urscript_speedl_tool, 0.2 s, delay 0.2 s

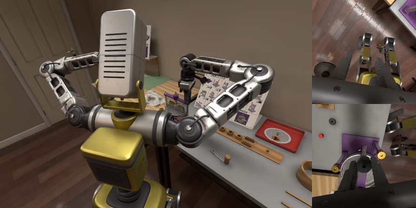R 125 441 703, 0 100 0, -46 0 -89, 28. L -238 381 694, 0 100 0, 94 0 -35, 48. Base. Camera 704, -5 54 84, 100 10 0

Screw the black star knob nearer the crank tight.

speedl(in_tool([0.000, 0.001, -0.004, 0.00, 0.00, 2.08]), a=5) # right
rq_move(255) # right
speedl(in_tool([0.000, 0.000, 0.000, 0.00, 0.00, 0.00]), a=5) # left
rq_move(144) # left
set_base([0.000, 0.000, 0.00])
